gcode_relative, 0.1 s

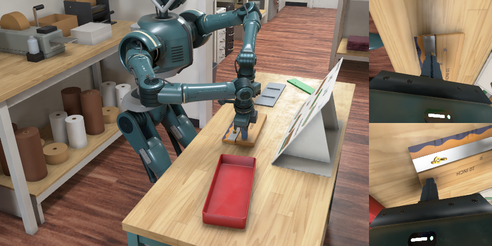R 516 -240 38, -4 26 -97, -16 95 26, 0. L 443 -70 53, 0 0 -100, 99 -15 0, 2. Base. Camera 991 -1451 760, -46 76 -46, 86 50 -3

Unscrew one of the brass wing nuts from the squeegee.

T1 G91 G1 X0.0 Y0.0 Z0.0 A0.0 B0.0 C0.0 S0.1
T2 G91 G1 X0.0 Y0.0 Z0.0 A0.0 B0.0 C0.0 S0.0
